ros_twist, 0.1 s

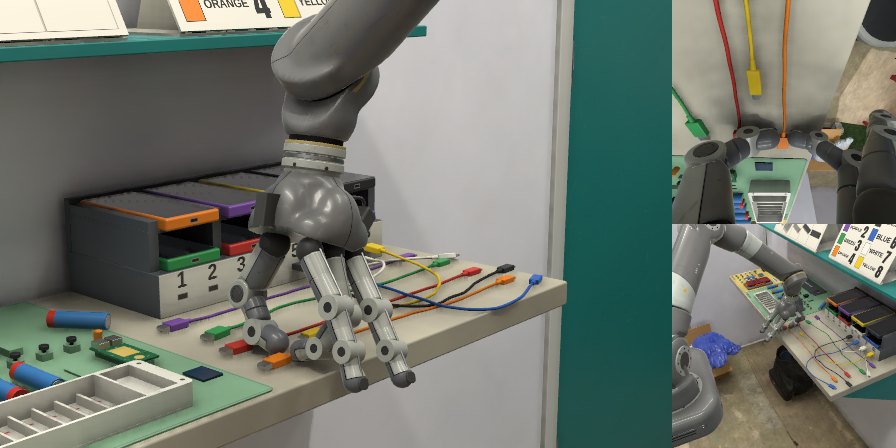R 534 411 6, -5 24 -97, -100 -8 3, 9, tips 0 -17 158, 30 114 166, 0 14 160, -30 108 169. Camera -204 1061 352, 70 -68 -22, -70 -72 -1

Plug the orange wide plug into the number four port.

twist: {linear: {x: 0.000, y: 0.001, z: 0.048}, angular: {x: 0.00, y: 0.00, z: 0.00}}
gripper: {position: 0.000}
thumb: {thumb_x: 0.000, thumb_y: 0.000, thumb_z: 0.000}
index: {index_x: 0.000, index_y: 0.000, index_z: 0.000}
middle: {middle_x: 0.000, middle_y: 0.000, middle_z: 0.000}
ring: {ring_x: 0.000, ring_y: 0.000, ring_z: 0.000}
